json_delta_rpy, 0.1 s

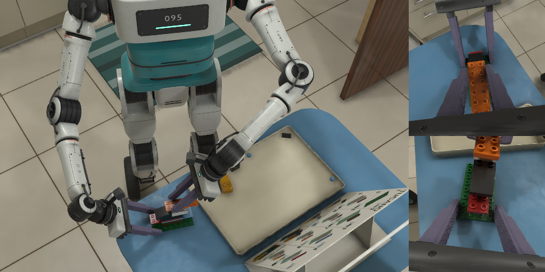R 549 -124 17, -5 73 -68, 100 7 0, 62. L 543 -59 112, 5 -59 -80, -100 -8 0, 31. Base. Camera 1241 -133 1462, -56 12 -82, 18 98 3

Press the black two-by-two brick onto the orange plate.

{"right": {"grip": 0.41}, "left": {"position": {"x": -0.2, "y": -0.1, "z": -1.9}, "rotation": {"roll": 0.2, "pitch": 0.1, "yaw": 0.0}, "grip": 0.00}}
